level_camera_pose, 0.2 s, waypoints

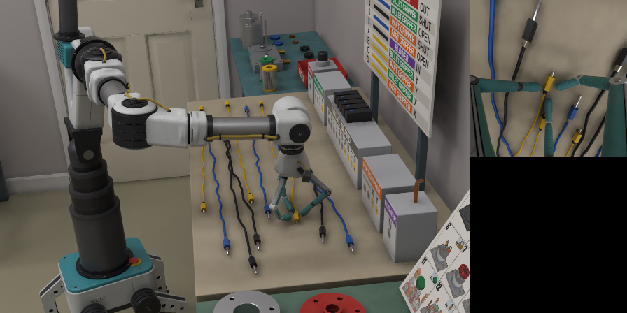R 92 892 1397, 1 100 0, -98 1 18, 30, tips 0 -21 167, 19 11 168, -18 10 168. Base. Camera 877, -3 45 89, 100 6 0
R523723599501600500402501518030t500500500i500500500m500500500 B500500500

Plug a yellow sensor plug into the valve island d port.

R522718603502600500401502514030
